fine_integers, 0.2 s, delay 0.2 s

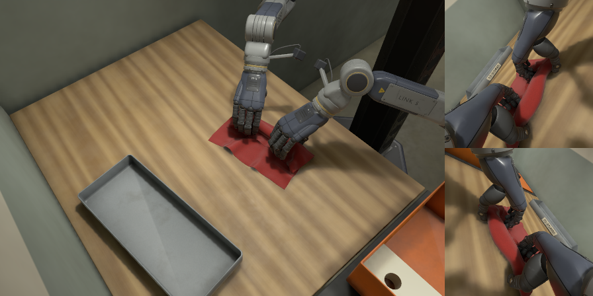R 517 -55 837, 7 2 -100, 74 66 6, 49, tips 15 14 124, 21 78 126, 4 79 125, -13 79 122, -28 81 109. L 498 58 838, 7 1 -100, -92 38 -6, 48, tips 15 -15 124, 21 -78 125, 4 -79 125, -12 -79 121, -27 -81 110. Base. Camera 927 405 1574, -32 -49 -81, -80 60 -5
51742,-5541,83680,12632,28162,639,4935,1516,1405,12443,2086,7809,12553,388,7870,12528,-1267,7942,12163,-2760,8131,10945,49812,5843,83815,-17200,25508,-461,4789,1530,-1550,12408,2065,-7785,12519,383,-7892,12520,-1219,-7855,12144,-2740,-8117,10954,0,0,0

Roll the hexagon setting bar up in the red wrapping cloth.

51817,-5601,83705,12773,28430,272,1605,1456,3199,12472,2083,6772,12602,388,6504,12531,-1266,6369,12162,-2766,6311,10938,49851,5913,83794,-17392,25774,-285,1883,1480,-2904,12466,2061,-6561,12571,383,-6297,12522,-1219,-6484,12143,-2745,-6319,10949,4,1,0
